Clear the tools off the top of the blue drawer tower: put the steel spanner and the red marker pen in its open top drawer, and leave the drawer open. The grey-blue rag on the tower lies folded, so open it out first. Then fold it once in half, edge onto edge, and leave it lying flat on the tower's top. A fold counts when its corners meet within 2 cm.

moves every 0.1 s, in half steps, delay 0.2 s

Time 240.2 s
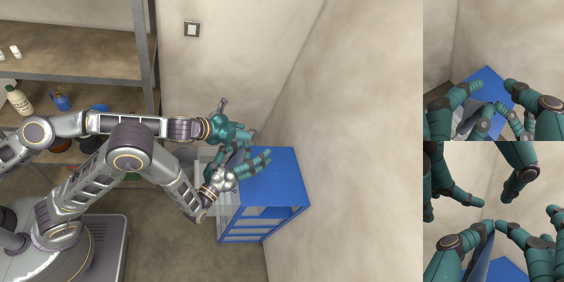C553 R562709397555475580575472440000t500487733i537625732m500514735r463625732e462632336 L562693410581543541558459429044t500537732i537335706m500465735r463336707e382669369

R552492485475490487500 L449478513509510504500
R552492485477492488500 L449480517509510504500t500499500m500501500
R547482485470490483500 L454496515511510505500
R540472489462486477500 L457518514513510501500t500495499i500502502m500507498r500503502
R535462489455486474500 L460534511513510499500t500497500i500501500m500503500r500499500
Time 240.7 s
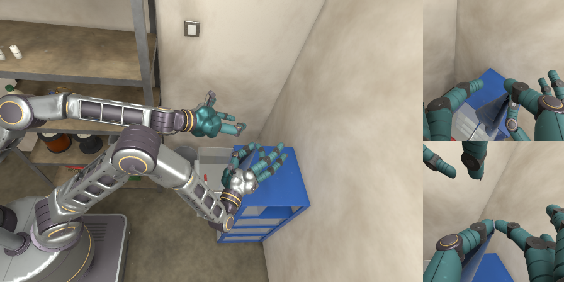C553 R576709394542488590576451458000t500487733i537625732m500514735r463625732e466635336 L549689415583539539552468421044t500537732i537335706m500465735r463336707e366658379

R532460492453486473500 L462540512512510497500t500496499i500501501m500505499r500501501
R530460491453484473500 L462540512512510497500t500491497i500504504m500513496r500506505
R531460494453484473500 L460540511514512497500t500498500i500497497m500502500r500500501
R532460496453484471500 L463542510513512499500t500501501i500496496m500496502r500497498
R529460497456484470500 L466544509512510498500i500496496
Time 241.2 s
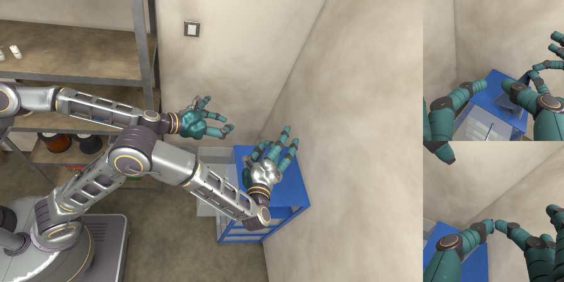C553 R585701393526520595565424498000t500487733i537625732m500514735r463625732e465634334 L540698419588531536544478413026t500530730i537340710m500476732r463340710e353654387

R527460498456484470500 L472544503512510497500
R521460502455484472500 L477542499515510495500
R515460511455484472500 L482542492510510496500t500501500
R510464513456482470500 L486540487507508494500
R505466515456482470500 L492542483505508493500
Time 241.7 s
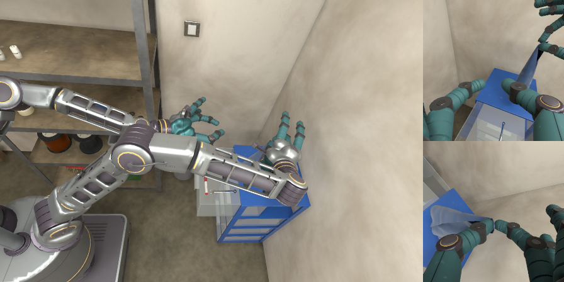C553 R592693393518554582541420544000t500487733i537625732m500513735r463625732e466635337 L532710421592524532535490407035t500533732i537336707m500469735r463335706e344662401

R502470516458482471500 L498542480505508493500
R498470521458482471500 L502544475505506493500
R495472522456482470500 L504544469507506494500
R492470525455482472500 L505546467507506494500
R487470525455480472500 L504544469505506493500
